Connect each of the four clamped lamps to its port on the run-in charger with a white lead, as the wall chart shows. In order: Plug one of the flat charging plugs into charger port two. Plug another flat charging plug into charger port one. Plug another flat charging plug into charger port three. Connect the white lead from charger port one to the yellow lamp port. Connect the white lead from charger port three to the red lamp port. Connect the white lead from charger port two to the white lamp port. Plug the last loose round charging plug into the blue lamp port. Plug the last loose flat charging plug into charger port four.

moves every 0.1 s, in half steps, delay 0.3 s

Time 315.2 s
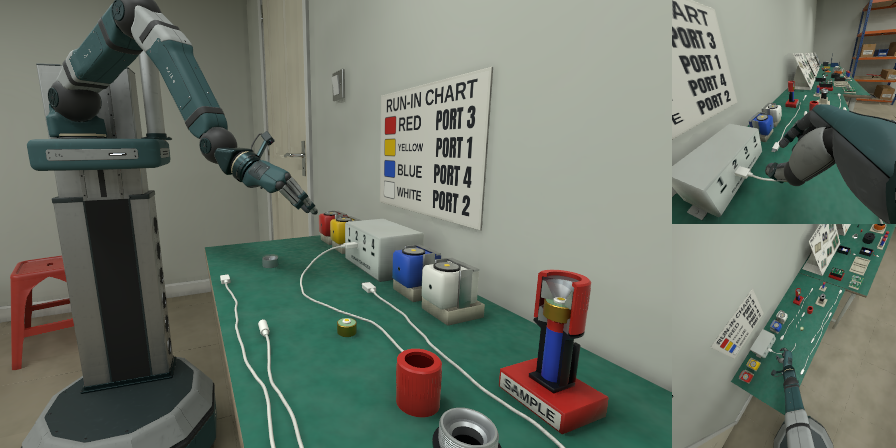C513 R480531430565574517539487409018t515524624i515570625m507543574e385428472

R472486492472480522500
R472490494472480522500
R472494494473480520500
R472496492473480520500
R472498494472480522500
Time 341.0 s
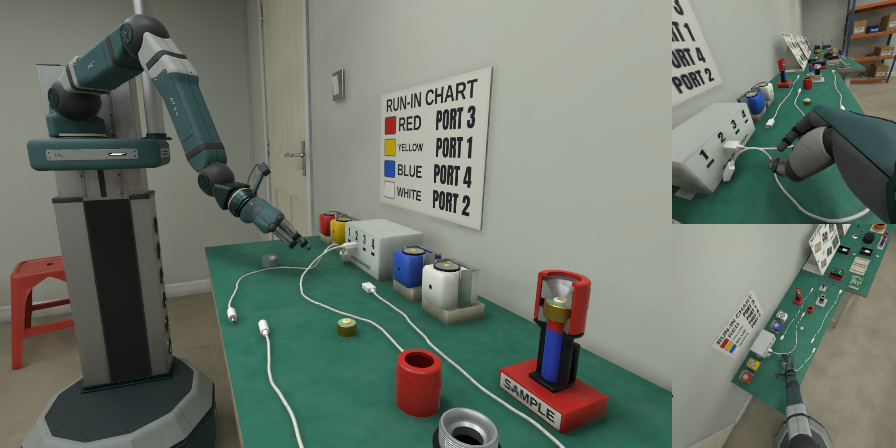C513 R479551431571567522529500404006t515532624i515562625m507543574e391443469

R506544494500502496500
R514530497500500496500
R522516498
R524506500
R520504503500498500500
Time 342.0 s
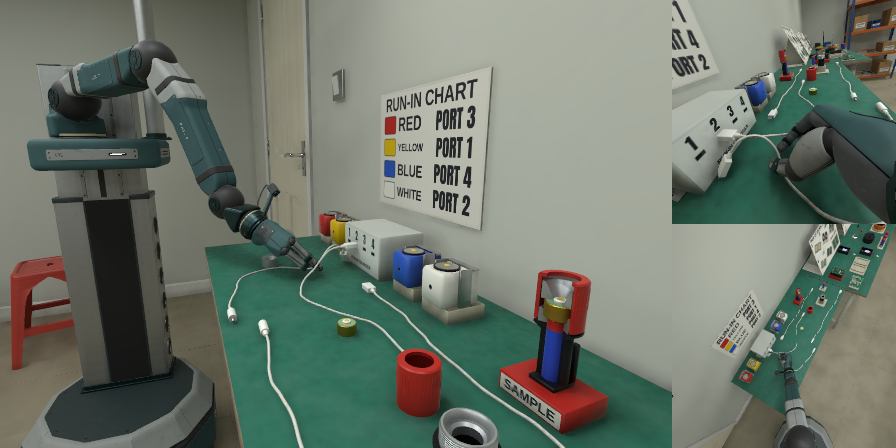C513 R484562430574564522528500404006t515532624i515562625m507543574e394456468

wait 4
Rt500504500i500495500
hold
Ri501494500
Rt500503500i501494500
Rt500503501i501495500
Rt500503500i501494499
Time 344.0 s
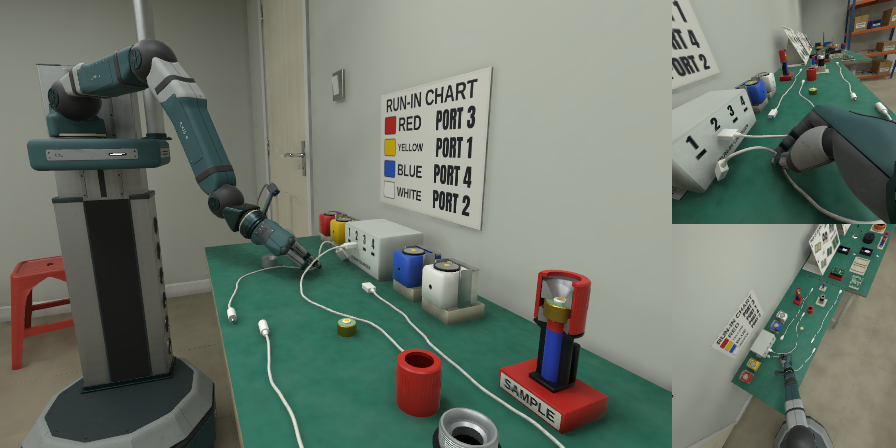C513 R483561431571566522530500405000t516539625i518551625m507543572e394452468

R468450530488480527500m500500497
R466446530486476529500m500500497
R466444530486476529500m500500497
R470452524488478523500m500500497
R477462518491482519500
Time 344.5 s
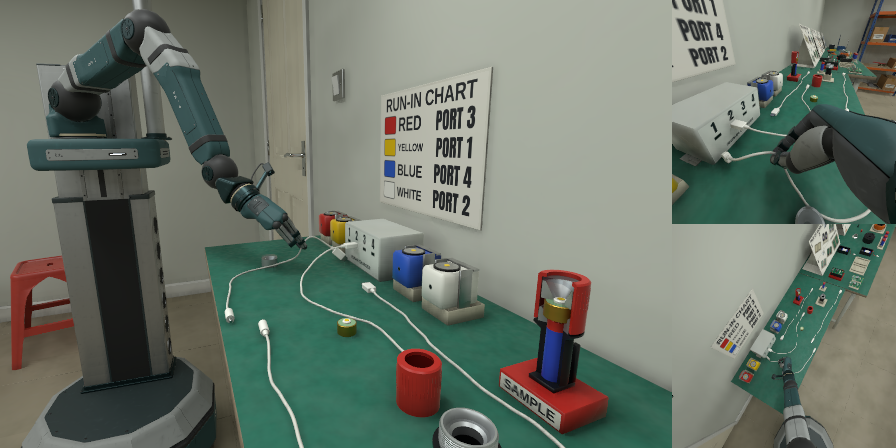C513 R475551437553581524543499410000t516540624i518550625m507543568e389434472

R485478511495488512500m500501498
hold
Rm500501499
hold
hold
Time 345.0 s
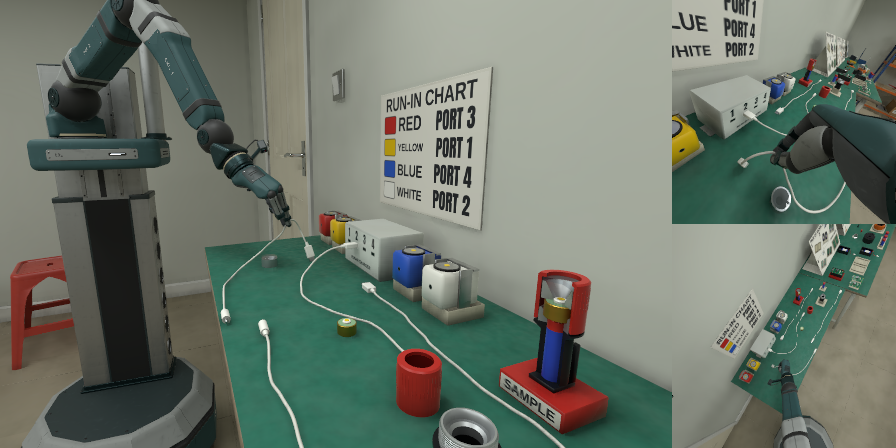C513 R468542442535591524556500417000t516540624i518550625m507544564e384424475

hold
hold
R500500500500500500500
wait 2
R489484519502500498500
R477470540502500496500
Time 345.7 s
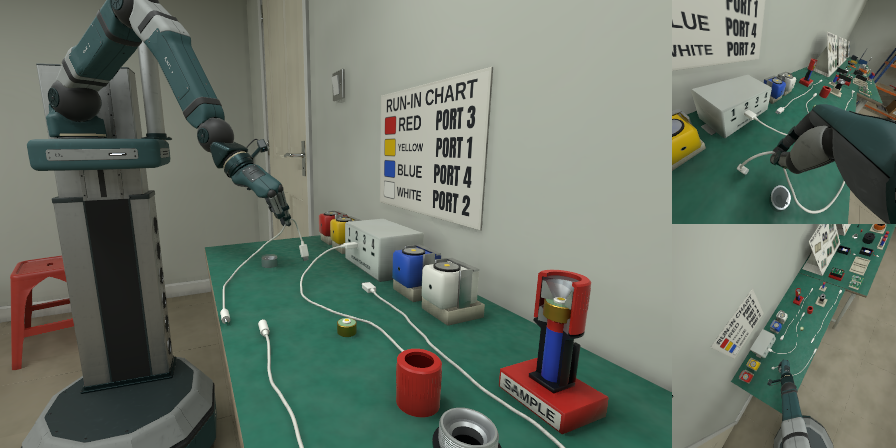C513 R468542442535591524556501417000t516540624i518550625m507545563e384424475

R468466558502498494500
R463474568504496494500
R463486574504496496500
R462496578504494496500
R462500578504494496500
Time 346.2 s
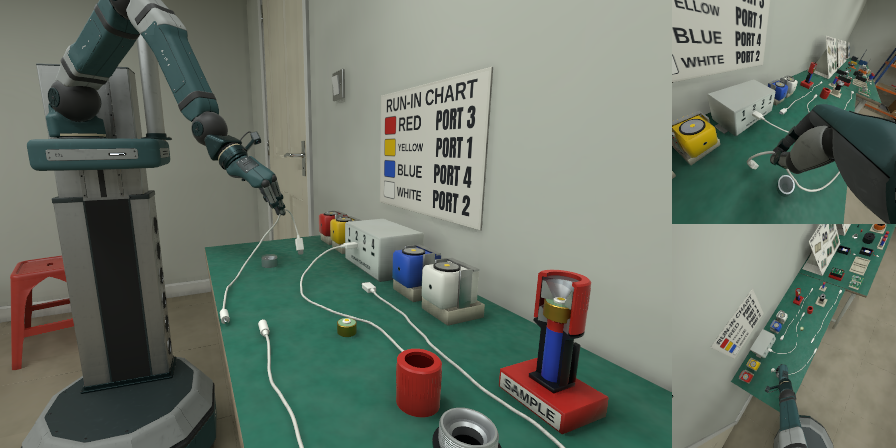C513 R462536452538589526557500418000t516540624i518550625m507545563e381416480

R464502578504494496500
R467506574504494496500
R469514564504494496500
R481528543502496498500
R493540520
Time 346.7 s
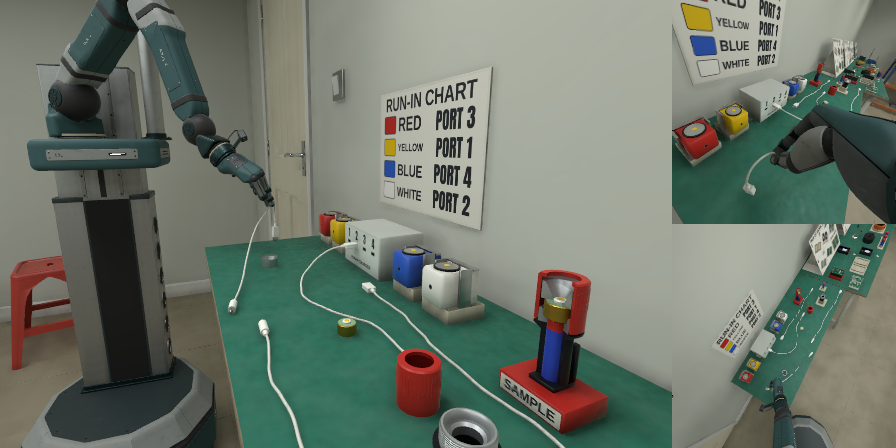C513 R453536471540586531561500421000t516540624i518550625m507545563e379411488

R506544500
R517538487500502500500
R524530478
R526526474500504500500
R526524472500504500500
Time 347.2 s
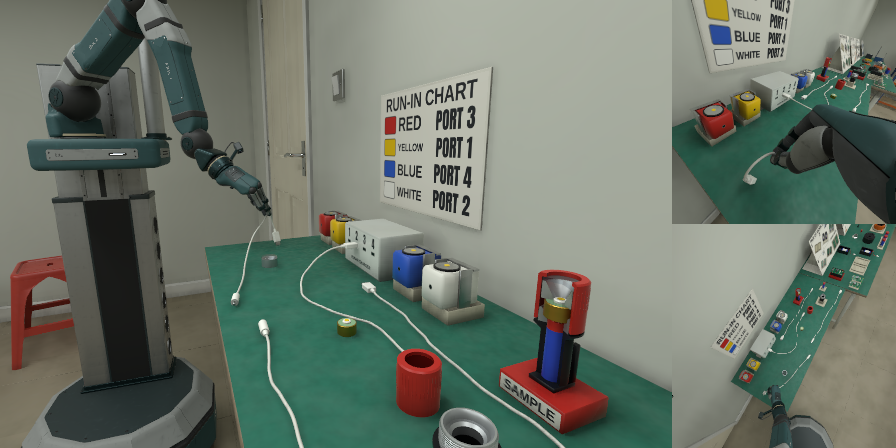C513 R452545476540586532562501422000t516540624i518550625m507545563e384418488

R526526470500504500500
R524530472500504500500
R522532473
R520534477500502500500
R517534481500502498500
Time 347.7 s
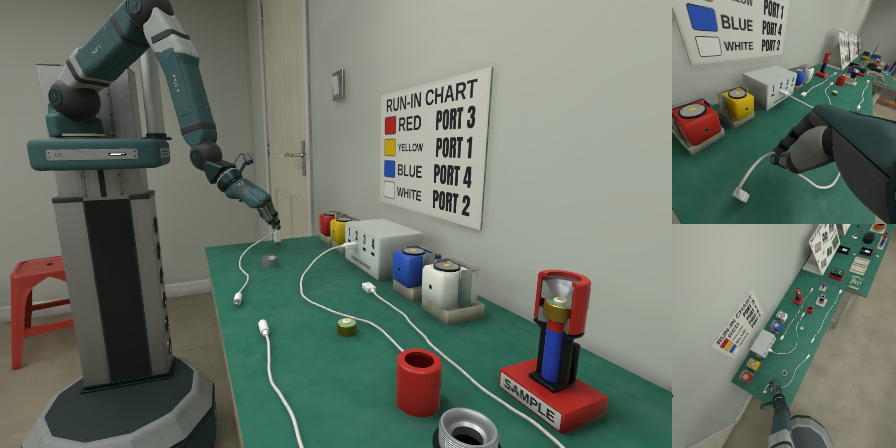C513 R459552469541586531559501420000t516540624i518550625m507545563e389426484

R515534483500502498500
R513532483
R507522488500502500500
hold
R500500498
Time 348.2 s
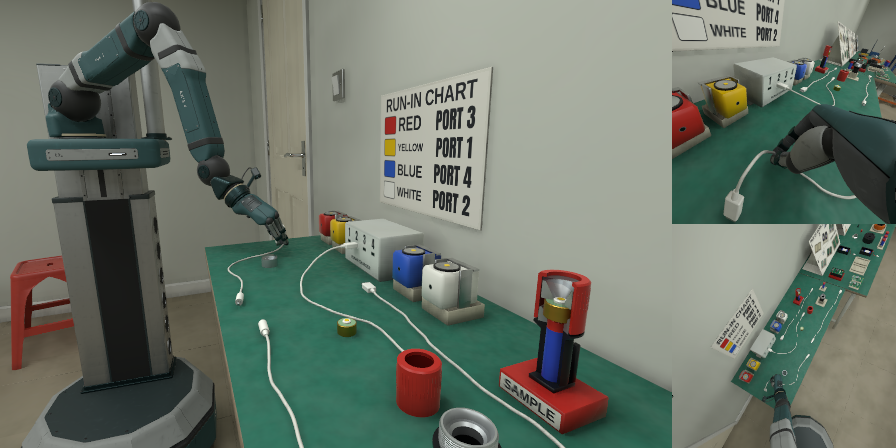C513 R463560464542586530558501418000t516540624i518550625m507545563e393435481

hold
hold
hold
hold
hold
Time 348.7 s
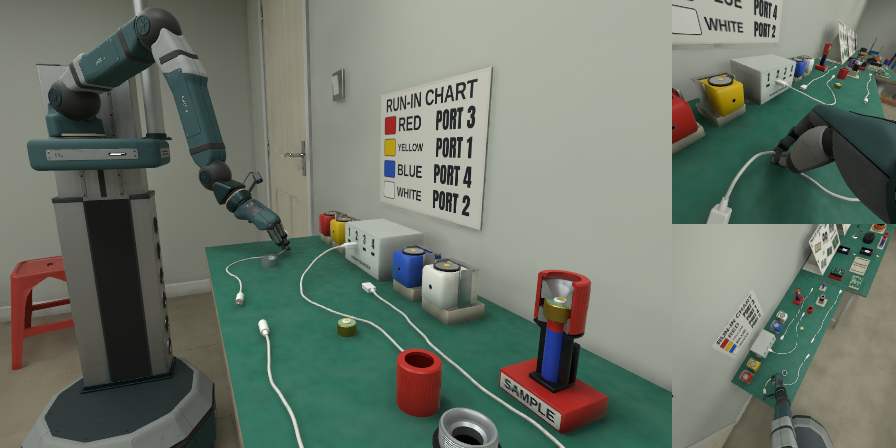C513 R464562463542586530557501418000t516540624i518550625m507545563e393436480

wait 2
R498500498494494506500
R498500496489488509500
R498500494485482515500
R497502492483478517500
R497502490483476519500
R499502490483476519500
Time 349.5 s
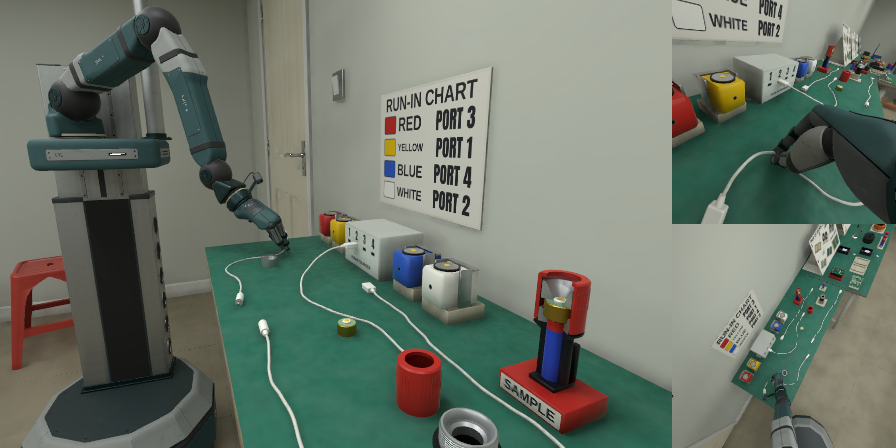C513 R463562463536589528562500421000t516540624i518550625m507545563e393435480

R499502492487480515500
R498500494489484511500
hold
hold
R498500500
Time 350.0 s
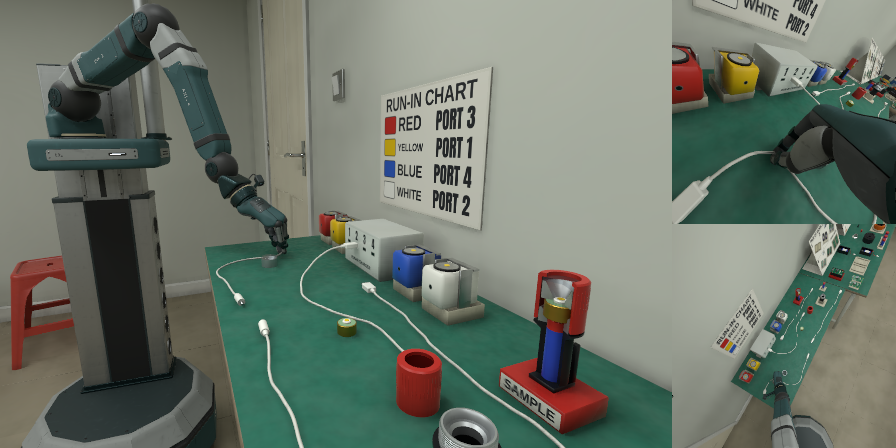C513 R462563460518596521576500435000t516540624i518550625m507545563e392434480

hold
Ri501486494
Rt500508497i500493497m500500502
R500500500t500494499i499508500m500499507
Rt500485500i498518500m500500508
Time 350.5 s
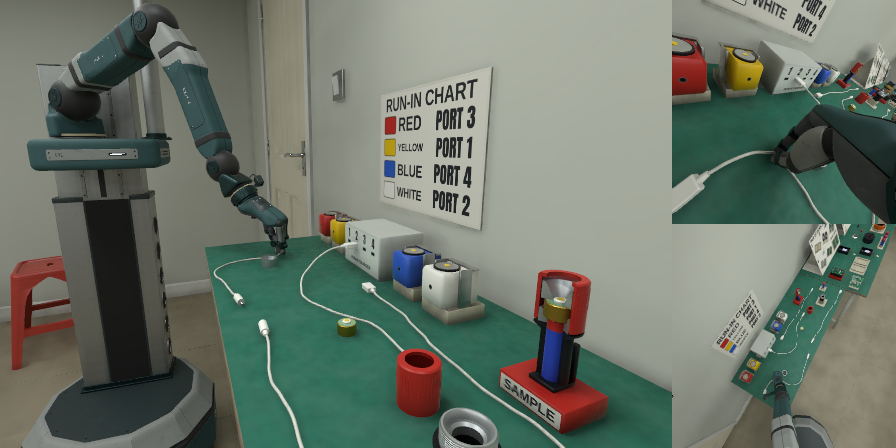C513 R462563460515597519577500437000t516540624i518550625m507545563e392434480

Rt501484500i498520500
Rm500500502
Rt500496500i499505500m500500502
hold
Ri500499500m499500502
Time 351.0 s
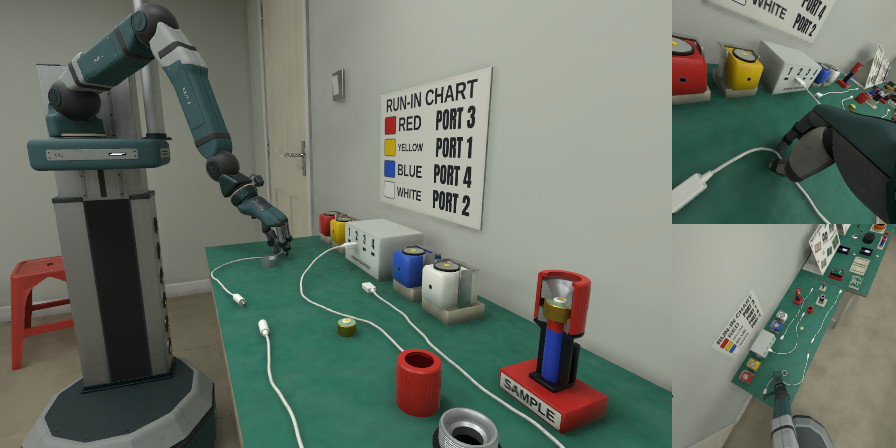C513 R462563460516597519577500437015t515526624i516568625m507545571e392434480

hold
R500496500500498502500
R500472502496494504500m500499501
R502446504492486505500
R501438510485478507500
R499446518483472507500
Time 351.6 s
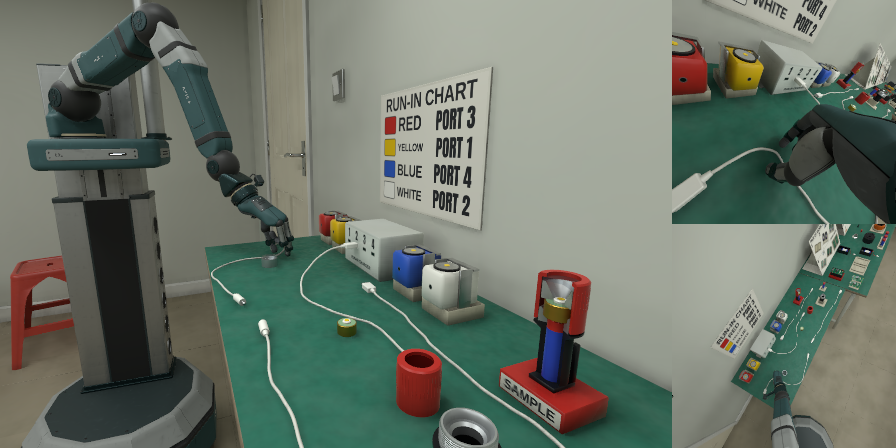C513 R462561460514597519578501438018t515524624i515570625m506544574e392432480

R498468524481470507500
R498486530480468505500
R498498532480468503500
R498498534480468503500
R496498534480468503500
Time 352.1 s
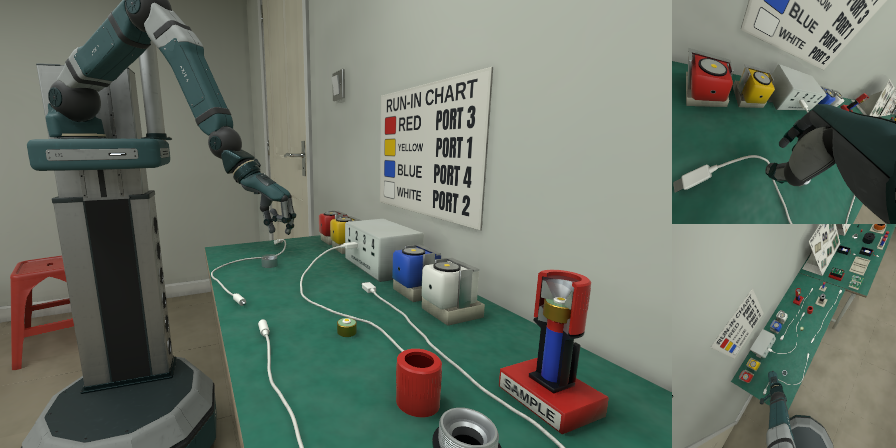C513 R461550464506600506591497458018t515524624i515570625m506543574e388423484

R496498534480468503500
R494500534480468503500
R494500532480468503500
R496500532478468502500
R496500532480468503500
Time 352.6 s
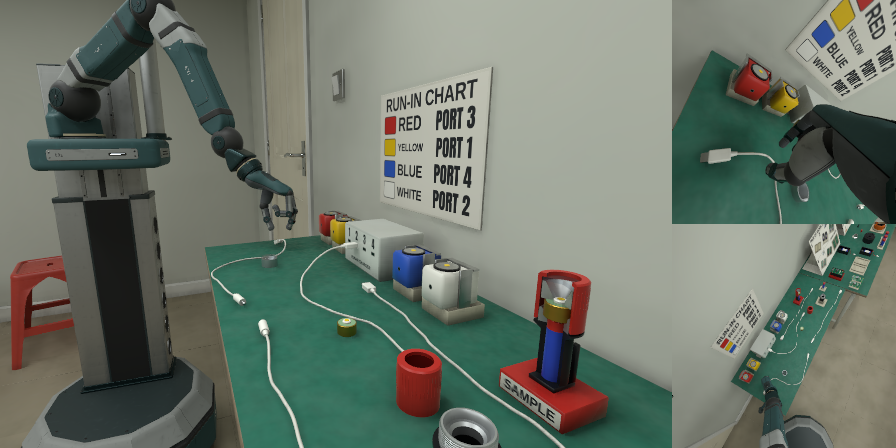C513 R460550472504599489599494486018t515524624i515570625m506543574e388422489

R496498532480470501500
R496498534478470500500
R494500534478468500500
R494500532480470501500
R494500526482476501500
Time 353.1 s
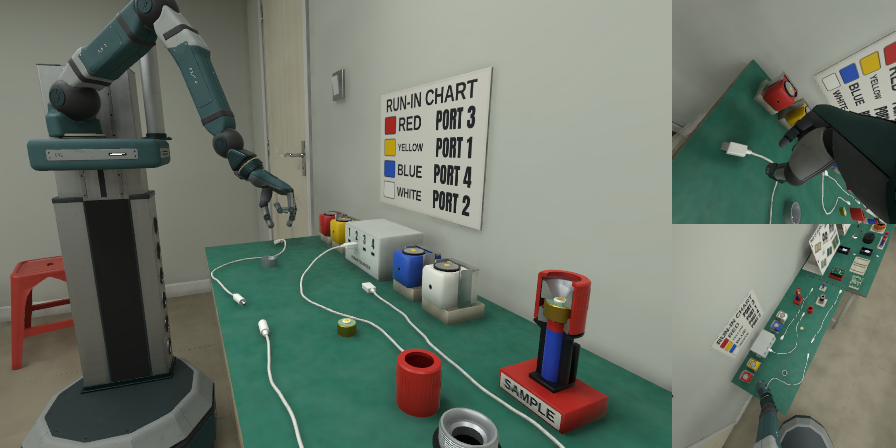C513 R459550479508595471599496515018t515524624i515570625m506543574e388421494

R494500522486480501500
hold
hold
hold
hold
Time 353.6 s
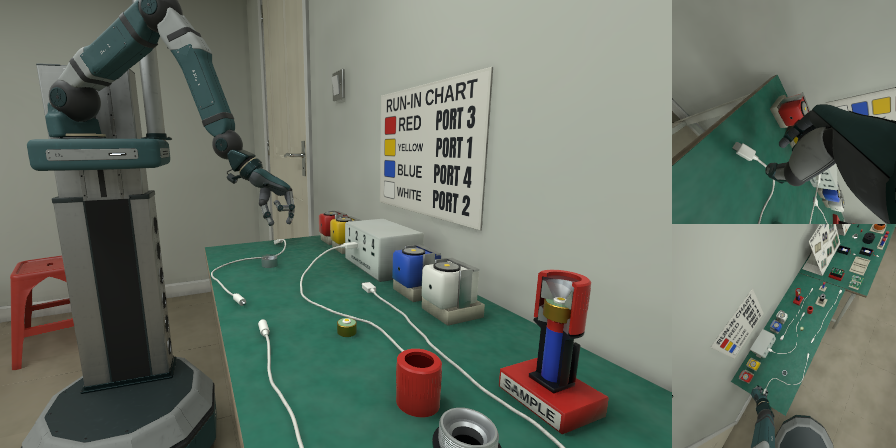C513 R458549484514591460594501535018t515524624i515570625m506543574e389420497

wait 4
R494522506
R487544509500498500500
R487554507
R492546505
R496536504
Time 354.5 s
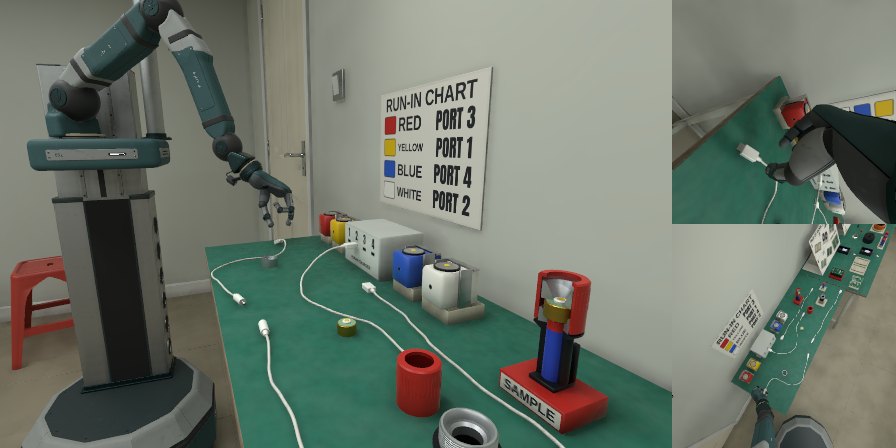C513 R457554485514591461594501535018t515524624i515570625m506543574e391423497

R498528504
R500516502
hold
hold
hold
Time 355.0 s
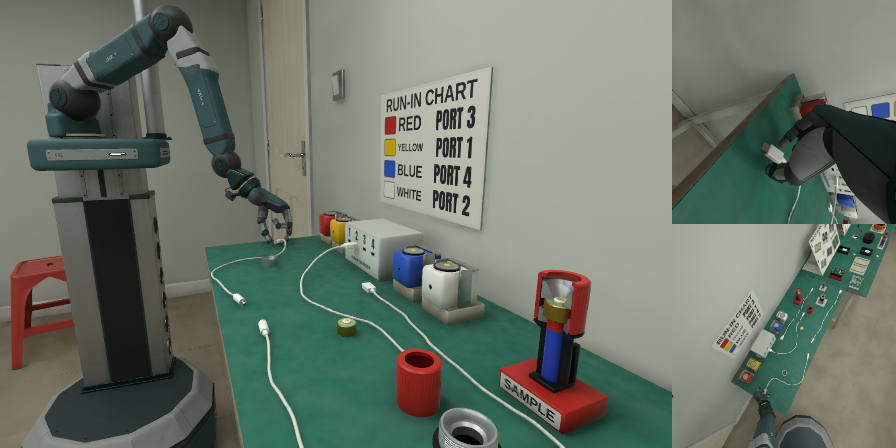C513 R456563486514591461593501536018t515524624i515570625m506543574e395430497

hold
Rt500504500i500497500
R498500500
Rt500504500i500497500
Rt500504500i500497500
Rt500504500i500497500
Rt500504500i500497500
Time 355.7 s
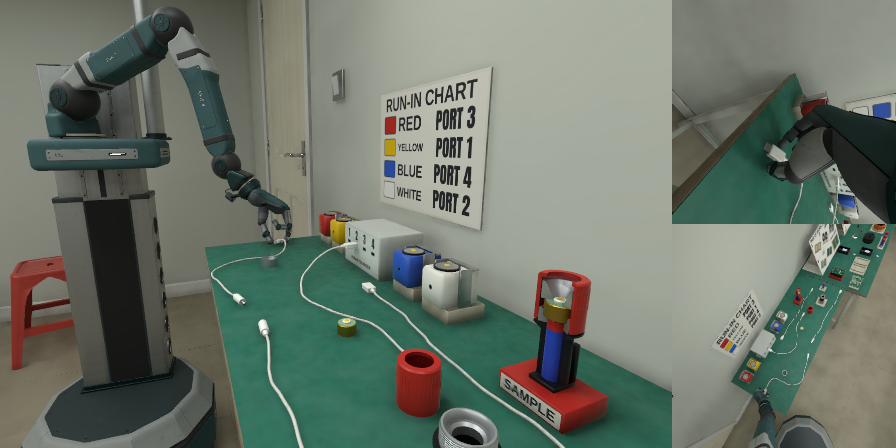C513 R456563486514591461593500536013t515528624i516567625m506543574e395430497

Rt500503500i500496500
Rt500504500
Ri500496500
Rt500507498i500493498
Rt502521491i503478491m500500497
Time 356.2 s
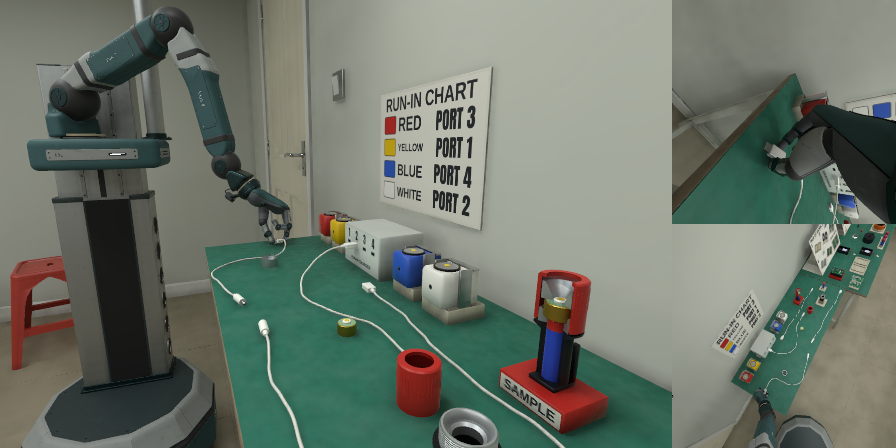C513 R456563486514591461593501536006t516533624i516563625m506543574e395430497

Rt504535482i507466482
Rt505537480i508464480m500500497
Rt505537480i508463479m500500497
Rm500500497
Rm500500497
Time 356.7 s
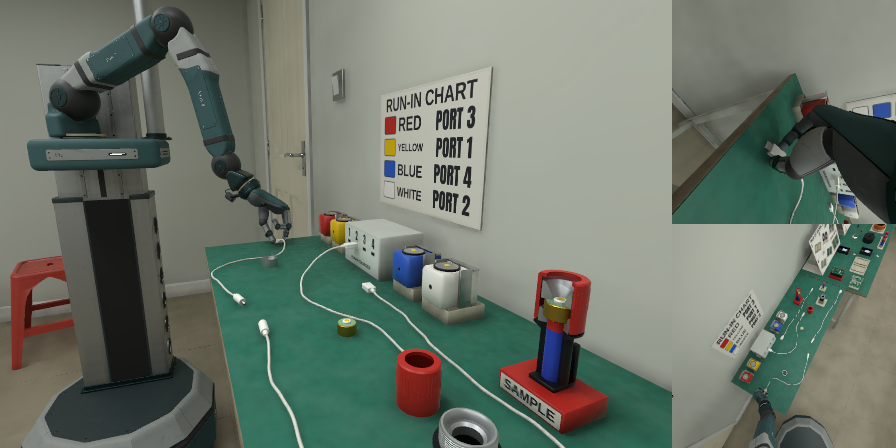C513 R456563486514591461593501536002t516536623i516561625m506543571e395430497

Rm500500497
hold
R500496500m500500497
R500482500
R500468500t504536481m500500497
R500460500
R500462498
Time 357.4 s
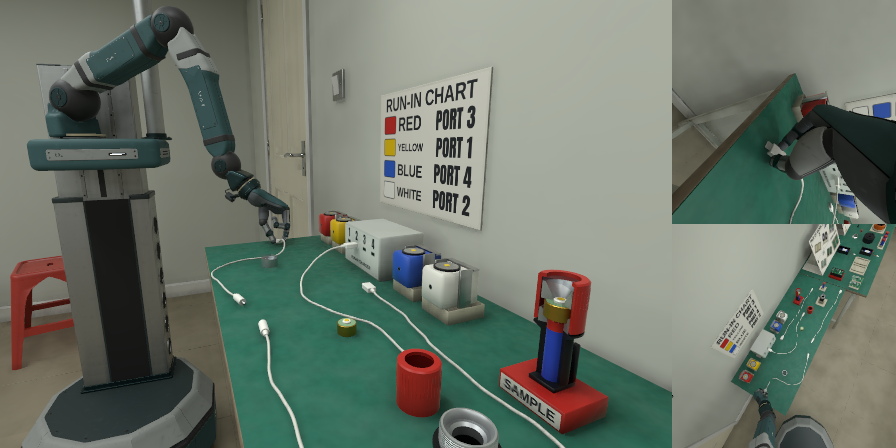C513 R456562486514591461593501536001t516536623i516561625m506544565e394429497

R500476498m500502499
hold
hold
hold
R498500500
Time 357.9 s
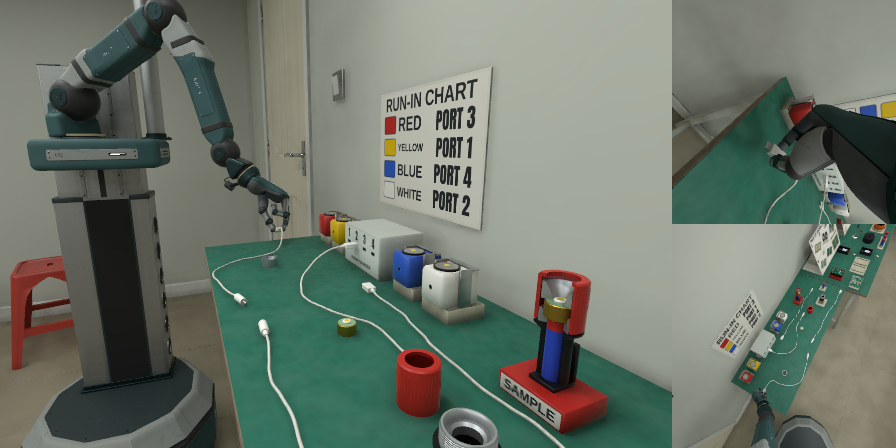C513 R456554486514591461593500536002t516536623i516561625m506545563e391423498

hold
R500488494502504498500
R505466484508512499500
R510444471514520499500
R515428461518528499500
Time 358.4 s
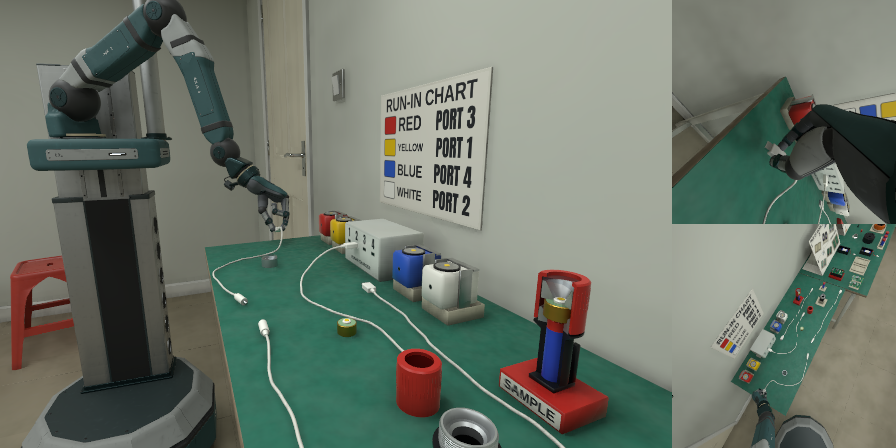C513 R456554486514591461594500535002t516536623i516561625m506545562e390422497

R519422453520532499500
R524426450520534497500
R526436448520534497500
R530444444520534497500
R534452440520534497500
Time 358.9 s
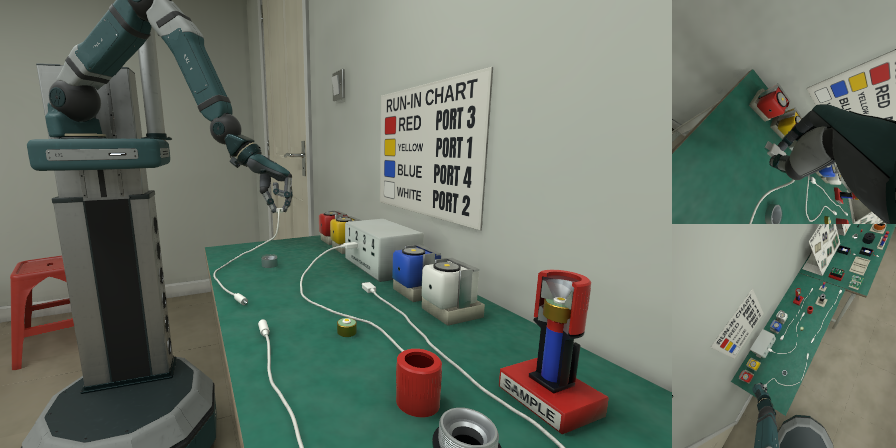C513 R460537477508596473599495511002t516536623i516561625m506545562e382412494

R541458437520534495500
R545466437520534495500
R548474439520532495500
R552482444520532495500
R560490448521532493500
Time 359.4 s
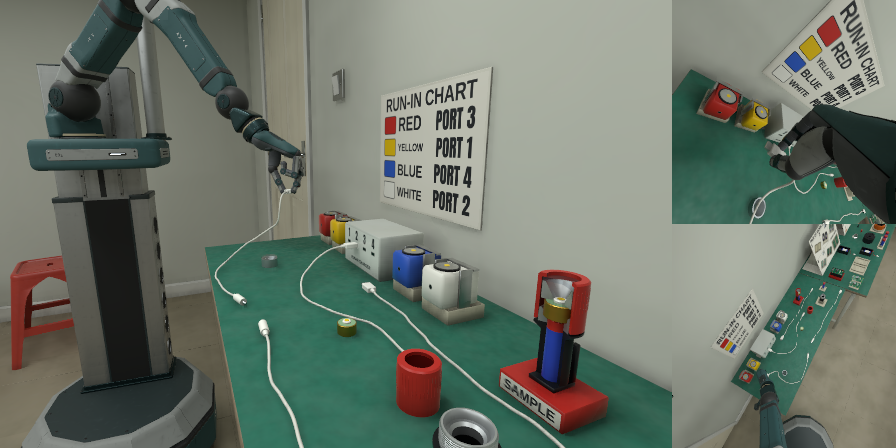C513 R469525462505599490598493480002t516536623i516561625m506545562e379411489

R571502453523532494500
R583516458523532494500
R591530466523530492500
R598542475523530492500
R591548482521526491500
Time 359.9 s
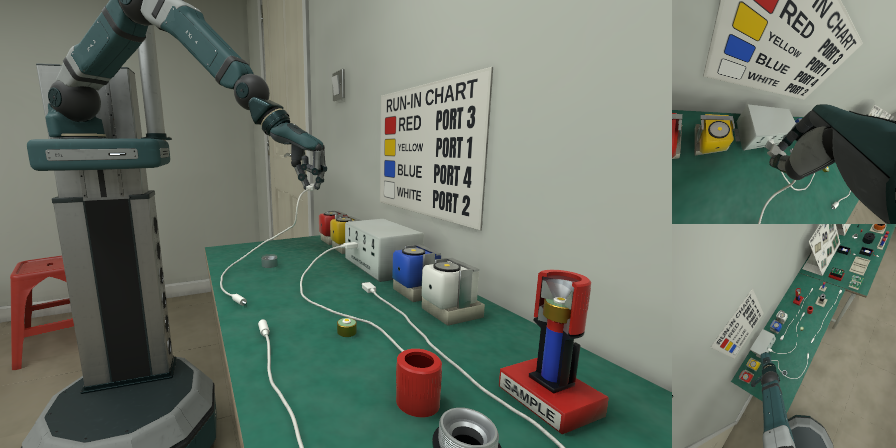C513 R486524450509599508588496452002t516536623i516561625m506545562e387423482

R577552489517520493500
R554550496510512495500
R534546502
R518532505
R506516504
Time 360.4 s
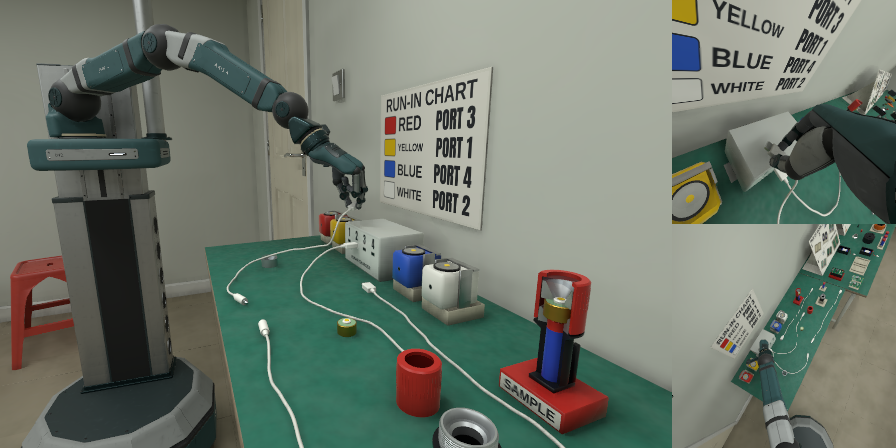C513 R507536446517596522576501435002t516536623i516561625m506545562e398450479

R502504500
hold
hold
Rt503533483i507465481
R498500500t502527488i506471486
